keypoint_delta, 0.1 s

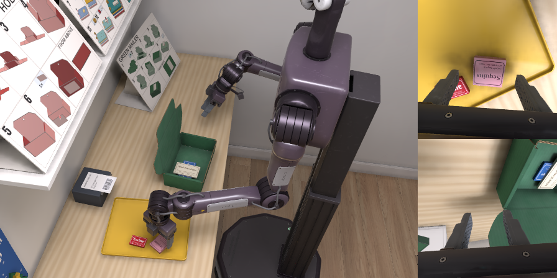R 40 1194 1279, -50 85 -16, 4 -16 -99, 44. L -108 1297 736, -3 100 0, 77 2 -64, 82. Base. Camera 1349, 4 73 68, 100 -5 0

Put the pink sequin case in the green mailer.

R501500500499500499499500499 L493528495508496500508502500 B500500500
